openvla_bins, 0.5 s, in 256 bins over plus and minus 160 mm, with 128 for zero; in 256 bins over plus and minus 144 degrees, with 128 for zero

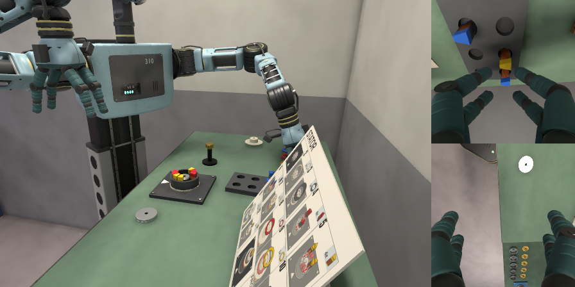R -301 -75 572, 0 94 35, 96 10 -25, 112, tips 19 -66 131, 19 66 131, -19 66 131, -19 -66 131. L 271 66 852, 37 91 20, 35 -33 88, 27, tips 19 22 131, 19 -22 131, -19 -22 131, -19 22 131. Base. Camera 451, 0 -94 -35

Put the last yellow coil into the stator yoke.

128 128 128 128 128 128 255 128 128 128 128 128 128 128 128 128 128 128 128 133 132 129 128 127 128 62 128 128 128 128 128 128 128 128 128 128 128 128 128 128 128
